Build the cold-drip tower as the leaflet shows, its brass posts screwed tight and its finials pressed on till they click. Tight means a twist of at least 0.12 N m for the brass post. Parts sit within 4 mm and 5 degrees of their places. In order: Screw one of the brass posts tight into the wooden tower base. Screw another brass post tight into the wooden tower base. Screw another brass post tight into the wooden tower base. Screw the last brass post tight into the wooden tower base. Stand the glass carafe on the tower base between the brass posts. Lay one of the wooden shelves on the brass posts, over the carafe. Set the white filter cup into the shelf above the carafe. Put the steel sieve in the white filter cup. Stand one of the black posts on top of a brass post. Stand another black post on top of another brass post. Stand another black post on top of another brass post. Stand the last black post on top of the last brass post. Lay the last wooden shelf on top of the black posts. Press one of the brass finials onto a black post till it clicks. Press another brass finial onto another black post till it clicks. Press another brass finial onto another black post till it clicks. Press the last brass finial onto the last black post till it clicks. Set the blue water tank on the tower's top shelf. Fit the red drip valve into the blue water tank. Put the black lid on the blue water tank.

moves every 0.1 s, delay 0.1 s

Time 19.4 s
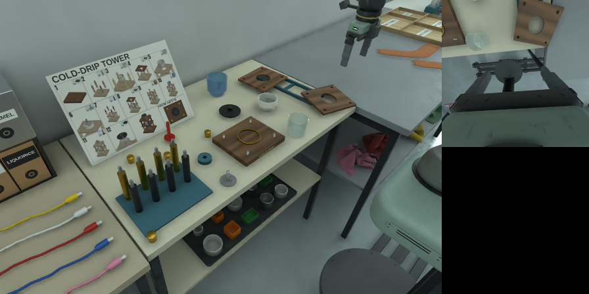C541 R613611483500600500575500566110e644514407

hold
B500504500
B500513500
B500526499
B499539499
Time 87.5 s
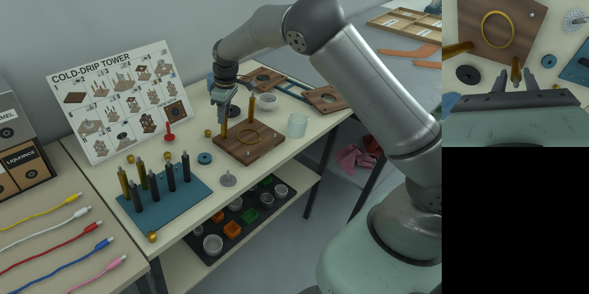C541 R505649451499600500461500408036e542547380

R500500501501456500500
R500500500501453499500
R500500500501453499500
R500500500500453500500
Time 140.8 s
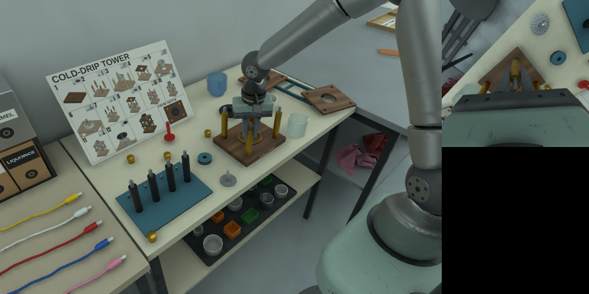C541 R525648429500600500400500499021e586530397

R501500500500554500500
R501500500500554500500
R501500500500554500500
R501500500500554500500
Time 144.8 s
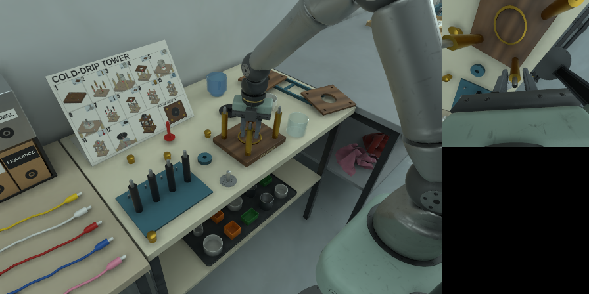C541 R526649428500600500600500491031e566527377

R500500500500450500500
R499500500500449499500
R499500500500449499500
R500500500500450500500
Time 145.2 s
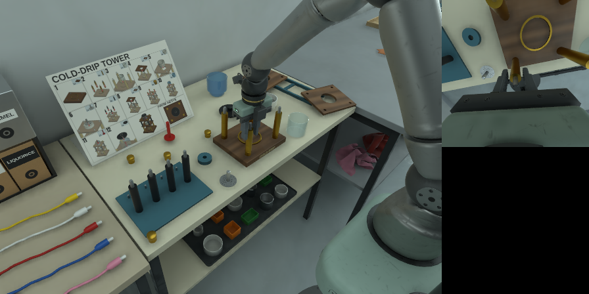C541 R526648429500600501577499564031e570527381

R500500500500450500500
R500500500500449500500
R500500500500449500500
R501500500500449500500
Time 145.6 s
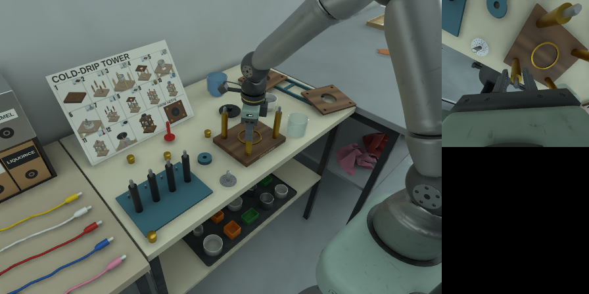C541 R525648429500600501510499600031e575527386

R500500500500449500500
R501500500500449500500
R501500500500450500500
R500500500500450500500
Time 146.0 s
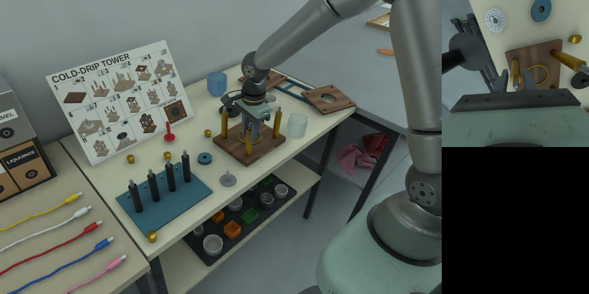C541 R525648429499600501436499577031e580528391

R499500501500449500500
R500500500500449500500
R500500500500450500500
R500500500500453500500
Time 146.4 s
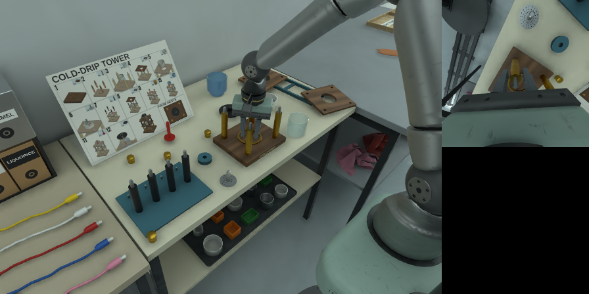C541 R525648429500600500400500510031e585530396

R500500501500471500500
hold
R500500500500499500500
hold
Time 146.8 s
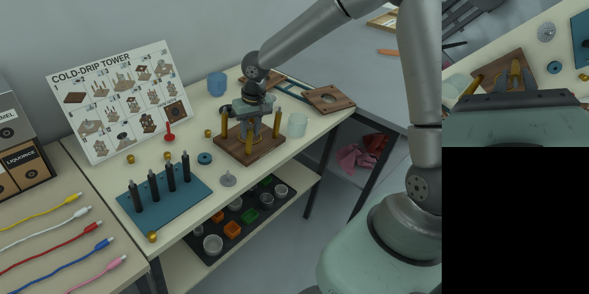C541 R525648429500600500406500465031e588532399

R500500500500500500486
hold
hold
hold
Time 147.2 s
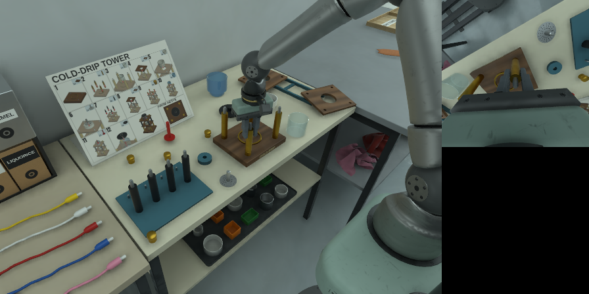C541 R524648429500600500406500465022e588532399

R500500500500504500494
R500500500500524500500
R500500500500544500500
R500501500500552500500
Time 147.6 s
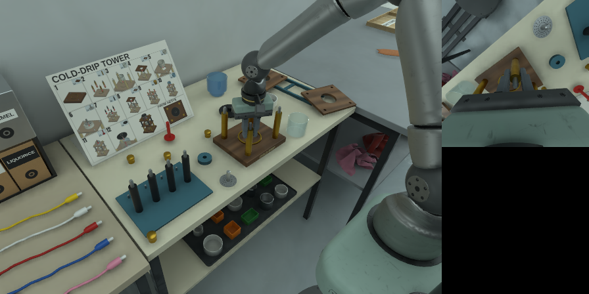C541 R525648429500600500401500490021e587531398

R500501500500553500500
R500501500500554500500
R500501500500554500500
R500500500500554500500
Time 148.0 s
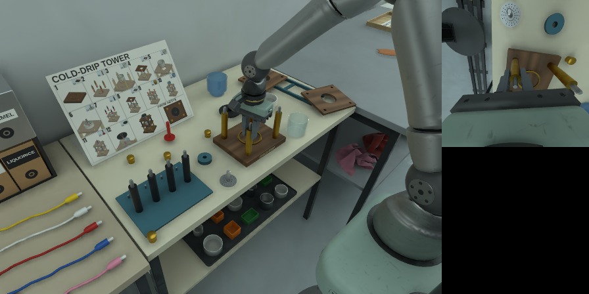C541 R525648429500600500425500566021e581529393

R501500500500554500500
R501500500500554500500
R501500499500553500500
R501500499500553500500
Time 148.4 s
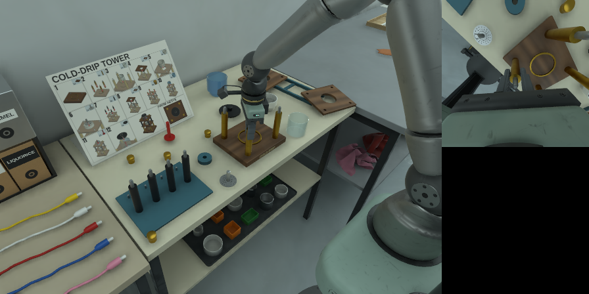C541 R525648429500600500498500600021e576528387

R500500499500554500500
R500500499500554500500
R500500499500554500500
R501500499500554500500
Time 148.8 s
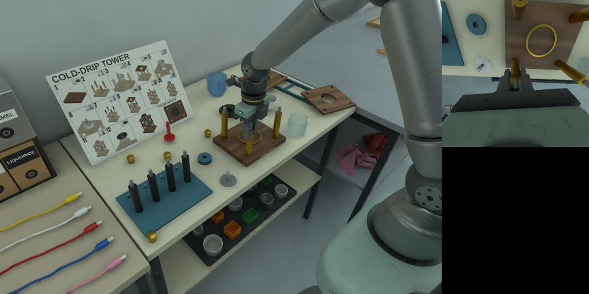C541 R525649429500600501572500569021e571527383

R501500498500554500500
R500500498500554500500
R500500498500553500500
R500501498500554500500
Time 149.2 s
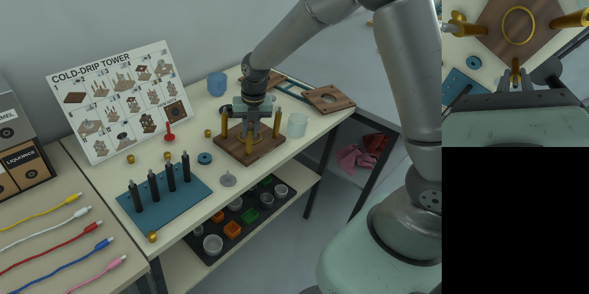C541 R525649429500600500599500483021e565527377

R500501498500554500500
R500501498500553500500
R500500498500553500500
R500500498500554501500
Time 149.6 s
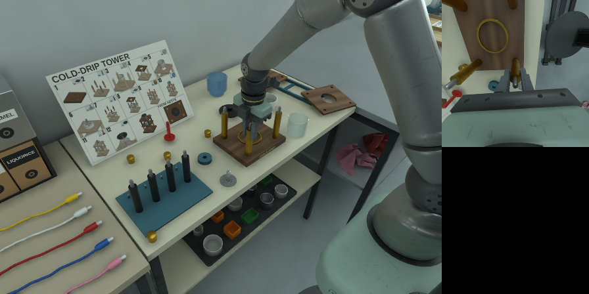C541 R525649429500600500562500422021e561528373

R500500499500554501500
R500500499500554500500
R501500499500551500500
R500500499500535500500
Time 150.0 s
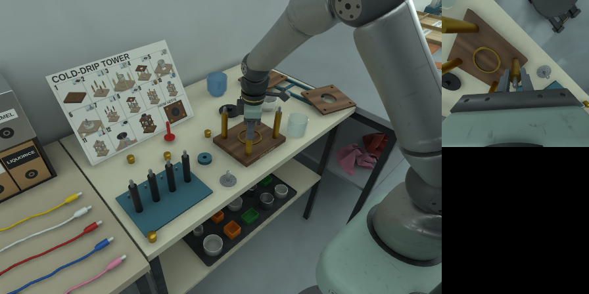C541 R525649429500600500485500401021e555530368

R500500499500518500515
R500500499500507500510
hold
R500500500500500500500
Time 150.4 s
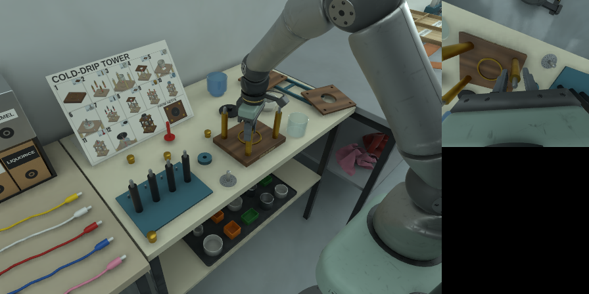C541 R525649428500600500460500409031e553531366

R500500500500496500500
R500501500500478500500
R501501500500459500500
R501500500500451500500
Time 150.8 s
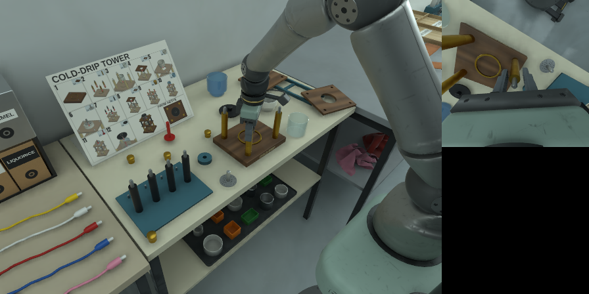C541 R525649428500600500482500402031e554531367

R500499500500449500500
R500500501500449500500
R500500501500449500500
R500500500500449500500
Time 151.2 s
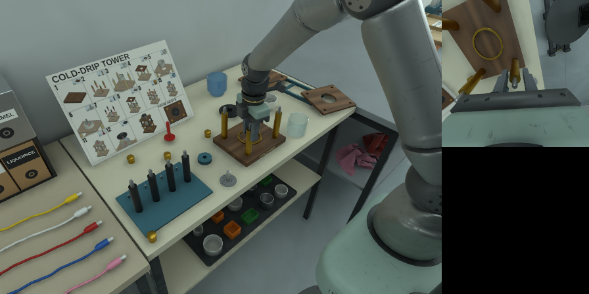C541 R525649428500600500556500417031e559529372

R500500499500450500500
R500500500500450500500
R499499501500449500500
R499499501500449500500
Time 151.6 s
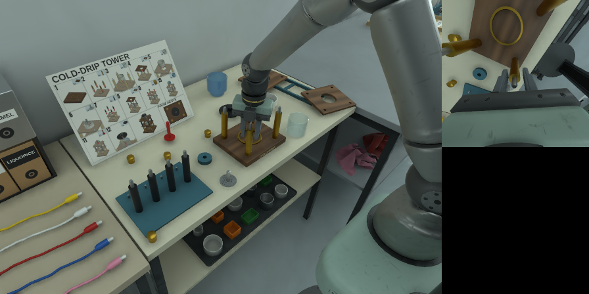C541 R526649429500600500598500481031e564527376

R500500500500450500500
R500500500500450500500
R500500499500449500500
R500501499500449500500
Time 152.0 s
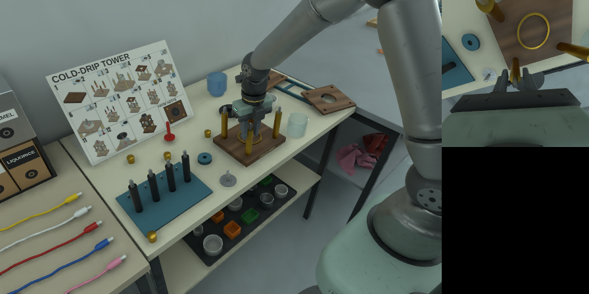C541 R526649429500600500577500564031e570527382

R501501499500450500500
R500501500500450500500
R500500500500449500500
R500500500500449500500
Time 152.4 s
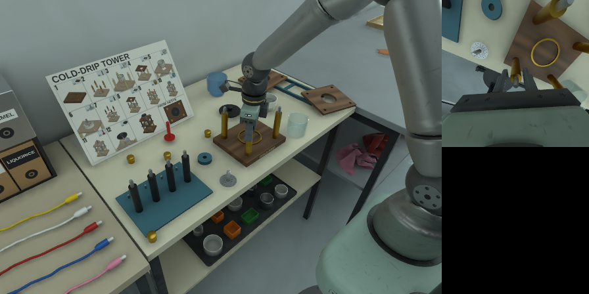C541 R525649429500600500519500598031e574527385

R500500500501450500500
R500500500501450500500
R501500500500449500500
R501500500500449499500
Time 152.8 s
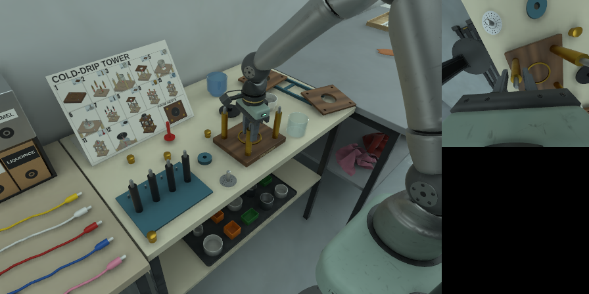C541 R525649429499600501444499583031e578528389

R500500500500449499500
R499500500500450500500
R500500500500450500500
R500500500500449500500
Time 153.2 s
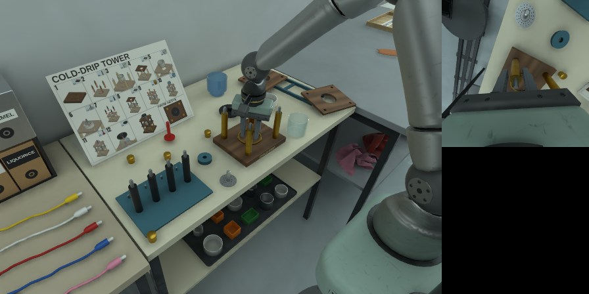C541 R525649429500600501402500520031e583530394

R500501500500453500500
R500500500500471500500
hold
hold
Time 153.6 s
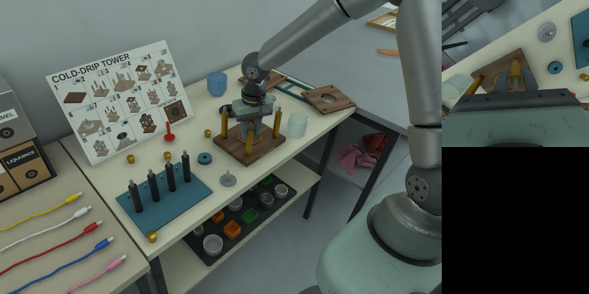C541 R525649429500600501406500465031e588532399

hold
R500500500500500500486
hold
hold
hold
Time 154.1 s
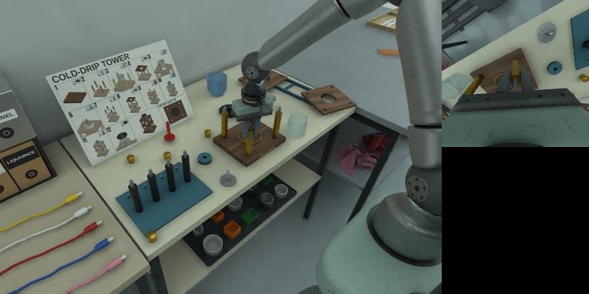C541 R525649429500600501406500465022e588532399

R500500500500504500500
R500500500500522500494
R500500500500542500500
R500500500500550500500
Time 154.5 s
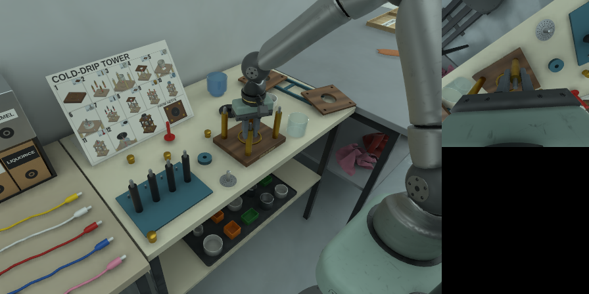C541 R525649429500600501402500479022e587531398

R500500500500551500500
R500500500500551500500
R501500500500551500500
R501500500500551500500
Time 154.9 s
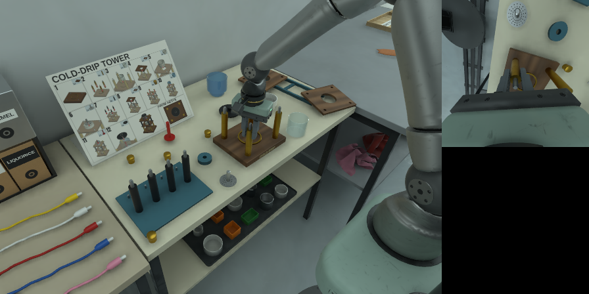C541 R525649429500600500421500562021e580529391

R501500500500551500500
R502500500500552500500
R502500499500551500500
R502500499500551500500
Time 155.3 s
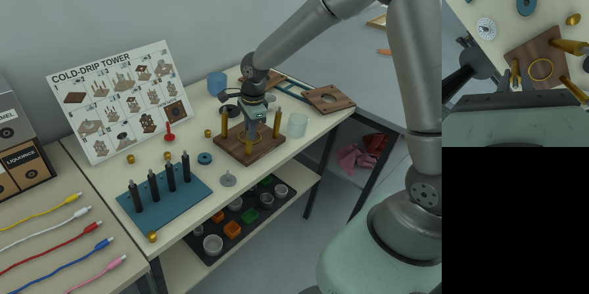C541 R525649429500600500479500598021e576528388

R502499499500551500500
R502500498500551500500
R502500498500551500500
R502500498500551500500
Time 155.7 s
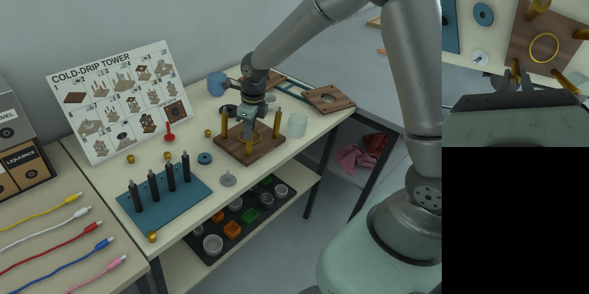C541 R525649429500600500562500578021e571527382

R502500497500551500500
R501500497500551500500
R501500497500551500500
R501501497500551500500
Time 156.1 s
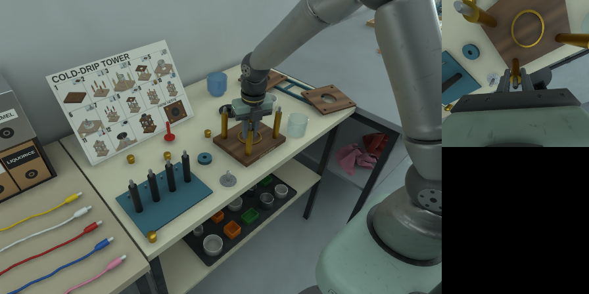C541 R525649429500600501598500520021e567527379

R500501497500551500500
R500501497500551500500
R499501497500551500500
R499500497500551501500
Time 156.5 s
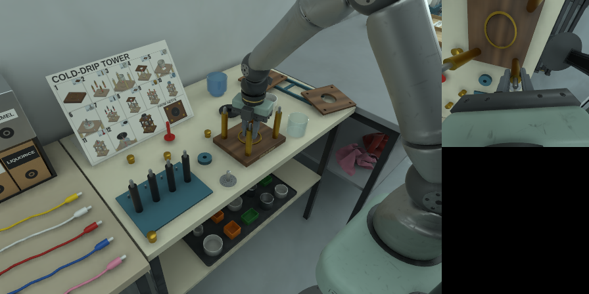C541 R525649429500600501583500445021e562528374

R499500497500551501500
R499500498500551500500
R499500498500549500500
R498500498500541501500
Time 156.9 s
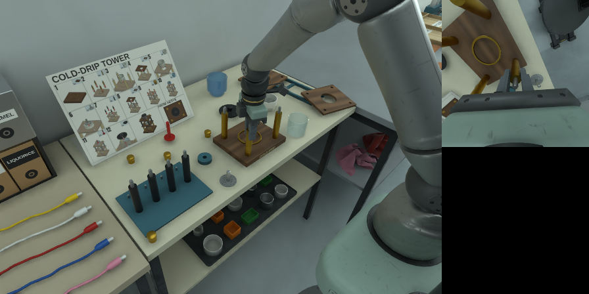C541 R525649429500600500519500402021e557529370

R499500499500531500500
R500500499500524500500
R500499499500519500500
R500499499500511500500
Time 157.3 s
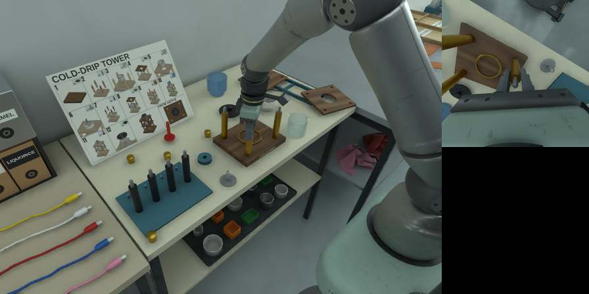C541 R525649429500600500469500405022e553531366

hold
hold
R500500499500500500515
hold
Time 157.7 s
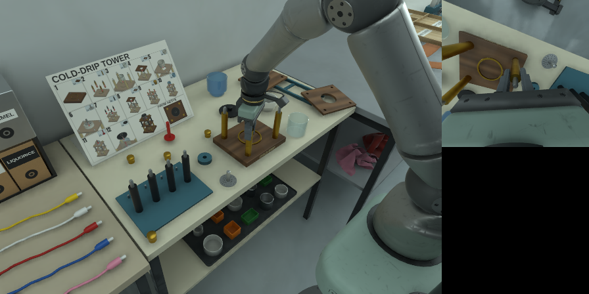C541 R525649429500600500460500408021e552531366

hold
hold
R501500500500497500500
R500500500500480500500
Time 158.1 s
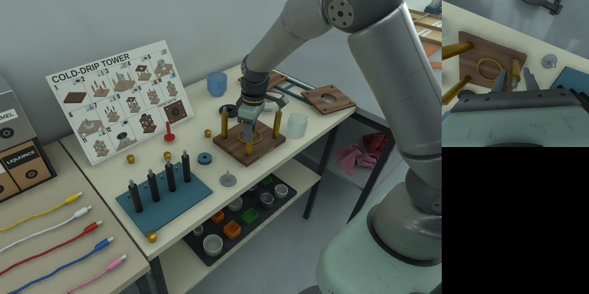C541 R524649428500600500460500408036e552531366

R500500500500462500500
R500499500500455500500
R500499500500453500500
R500500500500453500500
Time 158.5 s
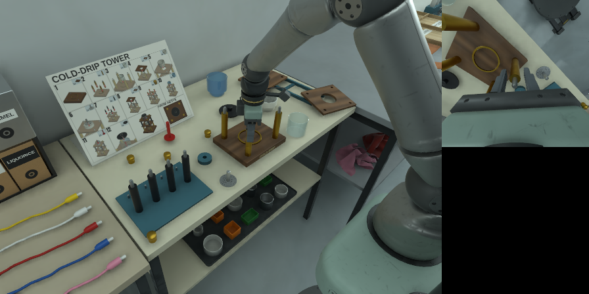C541 R525649428500600500507500400036e556530369

R501500500500453500500
R501500500500453500500
R500500500500453500500
R500500500500454500500
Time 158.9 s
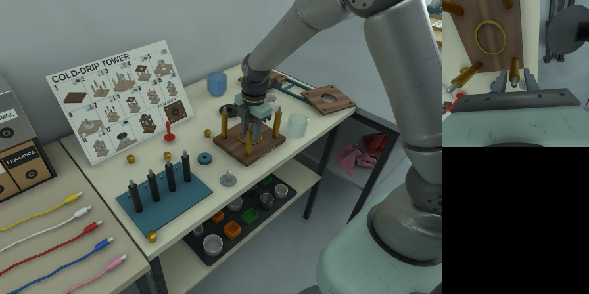C541 R525649428500600500571500430036e561528373

R500500500500454500500
R500500500500453500500
R500500501500453500500
R500500500500453499500
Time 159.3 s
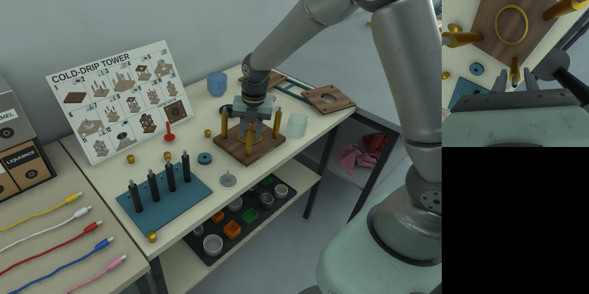C541 R526649428500600500600500494036e566527377

R500500500500457500500
R500500500500474500500
R500500500500491500500
hold
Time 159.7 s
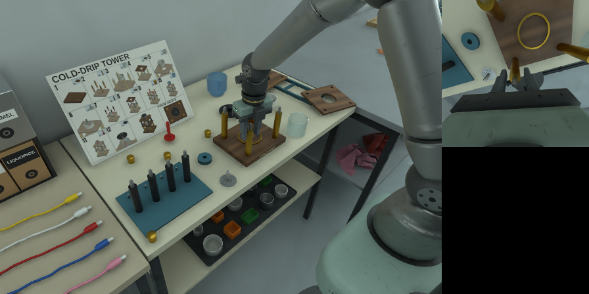C541 R526649429500600500586500551036e569527381

hold
R501488500
R500476501
R502467501
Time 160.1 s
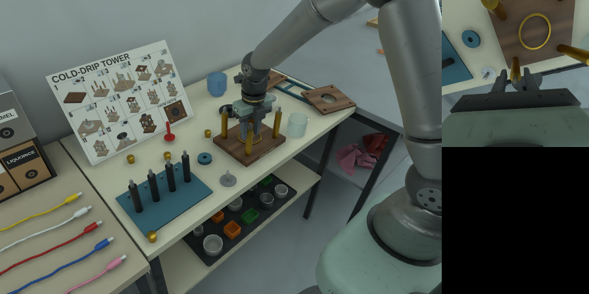C541 R526647429500600500585500552036e570526380

R506465503500501500500
R519468513500504500500
R531476523500507500500
R538485528500508500500
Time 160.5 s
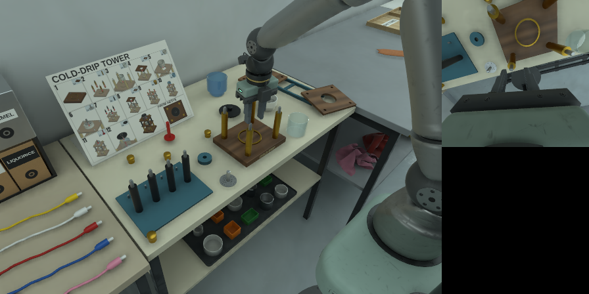C541 R530632431500600501587500550036e577521375

R540492529500508500540
R540495531500509499540
R540496533500509499540
R540498533500509500525
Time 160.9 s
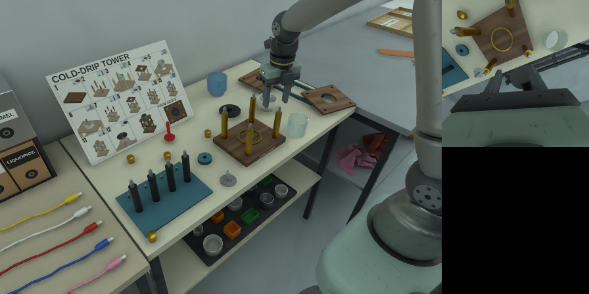C541 R547627444500600501593500538073e583520377

R539503532500509500500
R537514529500508500500
R534524526500507500500
R526535519500505500500
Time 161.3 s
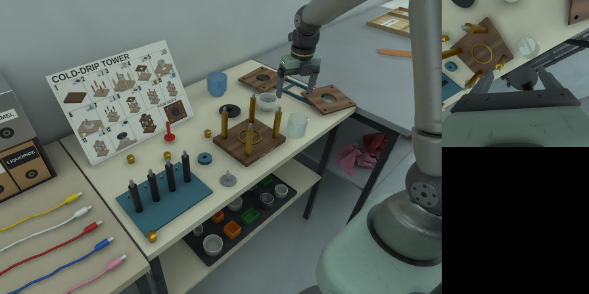C541 R564630458500600500597500525098e586523385

R517541512501503500500
R509540506
R505535502500501500500
R502524500
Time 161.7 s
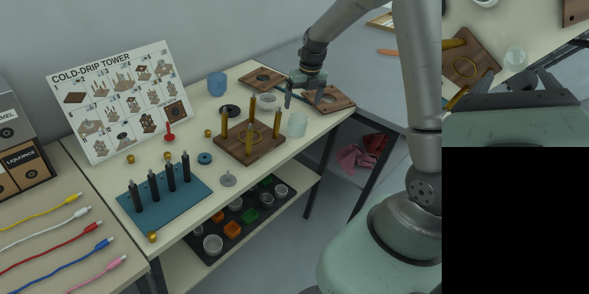C541 R573646464500600500598500520098e585530396

R500513501
R500506501
R500503502
hold
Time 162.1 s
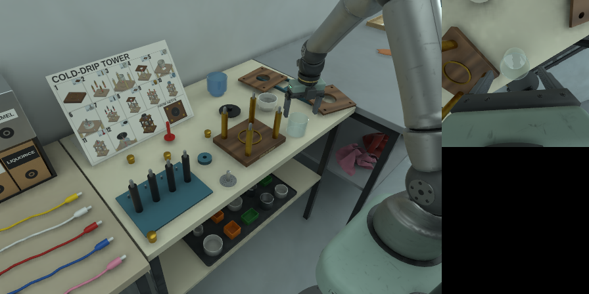C541 R573654465500600500598500519098e584533400

hold
hold
R499509500
R498517501
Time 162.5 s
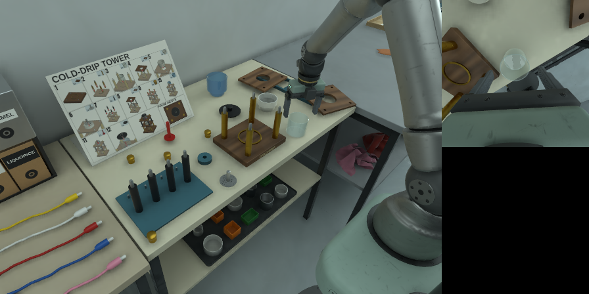C541 R573654465500600500598500519098e584533400

R498520502500500499500
R499518502
R500514501
R501508501
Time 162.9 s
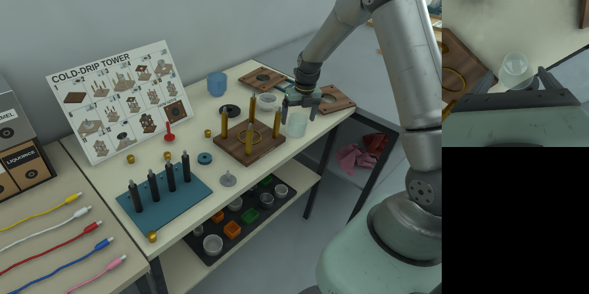C541 R572663466501600500598499520098e582538404

R500504500
hold
hold
R500500501501500500470
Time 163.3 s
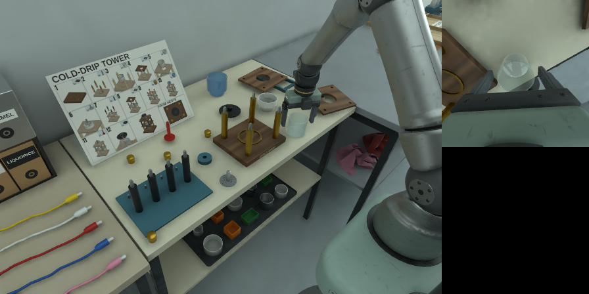C541 R572664466501600500598499519098e582539406

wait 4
R500500500500500500495
hold
hold
R500489499
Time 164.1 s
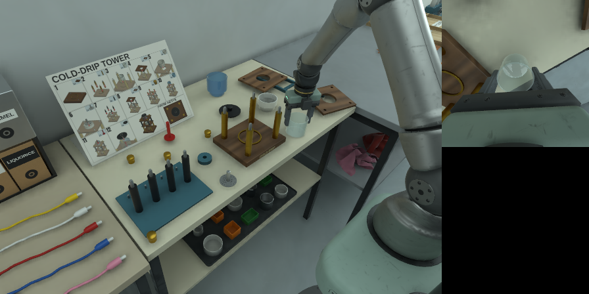C541 R572664466501600501598499519071e582539406

R500478499
R498466500500499500500
R495457500
R491452498499498500500
